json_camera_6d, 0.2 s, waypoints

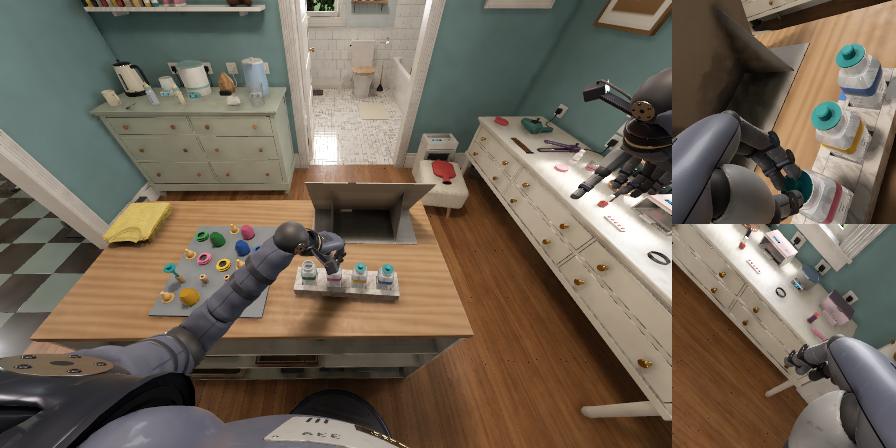R 556 -72 471, 0 68 74, 97 -17 15, 96, tips 15 -12 123, 21 106 124, 4 106 125, -13 107 122, -28 104 102. L -8 116 663, 1 68 73, -70 53 -48, 7, tips 15 -36 124, 24 -59 125, 7 -57 125, -10 -42 57, -22 -41 52. Base. Camera 705, 0 -67 -74
{"right": {"position": [0.556, -0.072, 0.471], "rotation": [-0.232, -0.716, 0.659, 0.973, -0.174, 0.154], "gripper": 0.096, "thumb": [0.015, -0.012, 0.123], "index": [0.021, 0.106, 0.124], "middle": [0.004, 0.106, 0.125], "ring": [-0.013, 0.107, 0.122], "little": [-0.028, 0.104, 0.102]}, "left": {"position": [-0.008, 0.116, 0.663], "rotation": [0.719, 0.500, -0.484, -0.695, 0.531, -0.484], "gripper": 0.007, "thumb": [0.015, -0.036, 0.124], "index": [0.024, -0.059, 0.125], "middle": [0.007, -0.057, 0.125], "ring": [-0.010, -0.042, 0.057], "little": [-0.022, -0.041, 0.052]}, "base": [0.000, 0.000, 0.000]}

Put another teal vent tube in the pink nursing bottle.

{"right": {"position": [0.556, -0.072, 0.471], "rotation": [-0.232, -0.716, 0.659, 0.973, -0.174, 0.154], "gripper": 0.096, "thumb": [0.015, -0.012, 0.123], "index": [0.021, 0.106, 0.124], "middle": [0.004, 0.106, 0.125], "ring": [-0.013, 0.107, 0.122], "little": [-0.028, 0.104, 0.102]}, "left": {"position": [-0.008, 0.116, 0.663], "rotation": [0.719, 0.500, -0.484, -0.695, 0.531, -0.484], "gripper": 0.000, "thumb": [0.016, -0.038, 0.124], "index": [0.024, -0.058, 0.125], "middle": [0.007, -0.056, 0.125], "ring": [-0.010, -0.041, 0.058], "little": [-0.021, -0.041, 0.052]}, "base": [0.000, 0.000, 0.000]}
